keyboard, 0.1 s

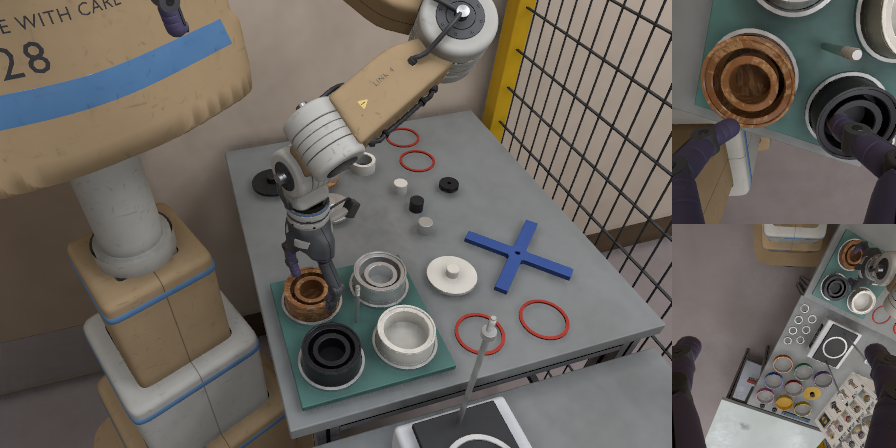R -179 155 342, 0 100 0, 78 0 63, 126, tips 0 -74 146, 0 74 147. L -42 635 526, 0 100 -1, 64 0 -77, 71, tips 0 44 146, 0 -43 146. Base. Camera 740, -1 69 72, 100 1 0

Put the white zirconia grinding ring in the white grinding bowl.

L> w21 q1
